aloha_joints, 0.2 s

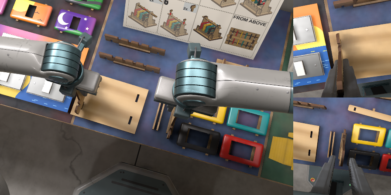R joints 105 22 -84 121 -72 93 -80, 438 -35 172, 0 0 -100, 0 -100 0, 30. L joints 95 53 -89 135 95 -91 81, 435 233 71, 0 0 -100, -2 -100 0, 6. Torso joints 580. Base. Camera 269 17 1001, 21 4 -98, 27 -96 2
[1.662, 0.920, -1.558, 2.357, 1.666, -1.594, 1.414, 0.04, 1.839, 0.391, -1.464, 2.118, -1.253, 1.615, -1.395, 0.23, 0.580, 0.000, 0.000, 0.000]

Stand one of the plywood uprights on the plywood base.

[1.651, 0.926, -1.564, 2.357, 1.651, -1.589, 1.408, 0.00, 1.823, 0.393, -1.492, 2.133, -1.283, 1.592, -1.391, 0.23, 0.580, 0.000, 0.000, 0.000]
